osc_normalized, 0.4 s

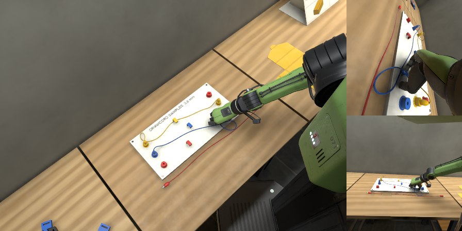R 259 -370 11, 11 -35 -93, 95 30 0, 4, tips 17 33 105, 18 61 106, 6 43 73, -10 40 65. Base. Camera 415 230 1104, 3 -51 -86, -100 4 -6

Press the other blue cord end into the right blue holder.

[-0.003, 0.003, 0.000, -0.002, -0.005, -0.001, 0.91, -0.001, 0.025, 0.008, 0.000, -0.021, 0.007, 0.000, 0.000, 0.000, 0.000, 0.000, 0.000, 0.000, 0.000, 0.000]
